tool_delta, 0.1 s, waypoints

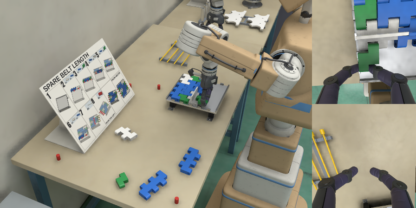R 291 828 1607, 0 100 0, 79 0 -62, 24, tips 0 -21 146, 0 20 146. L 209 889 1162, 0 100 0, 44 0 90, 10, tips 0 13 144, 0 -13 144. Base. Camera 1830, 0 61 79, 100 0 0

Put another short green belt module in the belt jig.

R499500500500500500499t500500500i500500500 L501501506500500500490t500477488i500534479 B500500500
